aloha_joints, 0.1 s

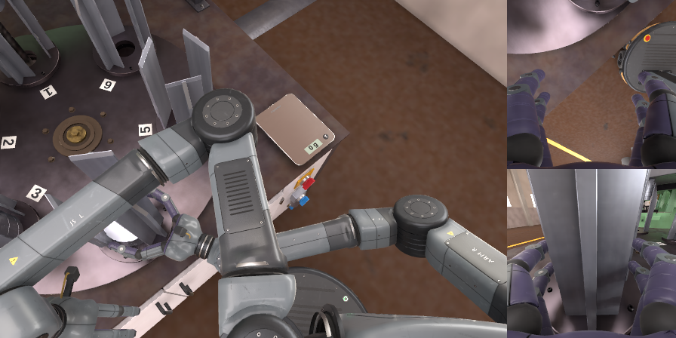R joints 51 -15 -107 84 131 33 13, 308 543 96, 27 96 0, 96 -27 0, 135, tips 22 -77 176, 22 77 176, -22 77 176, -22 -77 176. L joints 85 8 98 129 -82 -88 -48, 77 573 132, 0 0 -100, 0 -100 0, 151, tips 22 88 176, 22 -88 176, -22 -88 176, -22 88 176. Torso joints 556. Camera 127 274 933, 38 -2 -92, 8 -100 6
[1.486, 0.138, 1.705, 2.254, -1.428, -1.529, -0.829, 1.00, 0.022, 0.088, 0.176, 0.022, -0.088, 0.176, -0.022, -0.088, 0.176, -0.022, 0.088, 0.176, 0.884, -0.259, -1.860, 1.470, 2.288, 0.583, 0.233, 0.89, 0.022, -0.077, 0.176, 0.022, 0.077, 0.176, -0.022, 0.077, 0.176, -0.022, -0.077, 0.176, 0.556]

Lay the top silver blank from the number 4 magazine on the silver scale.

[1.486, 0.138, 1.705, 2.253, -1.428, -1.529, -0.829, 1.00, 0.022, 0.088, 0.176, 0.022, -0.088, 0.176, -0.022, -0.088, 0.176, -0.022, 0.088, 0.176, 0.884, -0.262, -1.859, 1.464, 2.288, 0.580, 0.235, 0.83, 0.022, -0.067, 0.176, 0.022, 0.070, 0.176, -0.022, 0.070, 0.176, -0.022, -0.070, 0.176, 0.556]
